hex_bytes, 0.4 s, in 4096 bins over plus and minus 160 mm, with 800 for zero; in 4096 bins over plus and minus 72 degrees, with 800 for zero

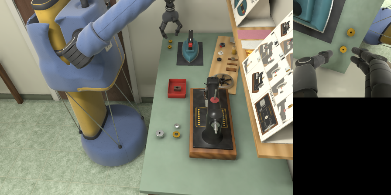R 80 952 1578, 0 100 0, -98 0 -19, 54, tips 0 -39 176, 15 38 178, -15 38 178. Base. Camera 1801, -7 70 71, 100 9 0

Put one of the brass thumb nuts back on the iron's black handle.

80680C82D7FC8037FEA59800800800800800800800800800800800800
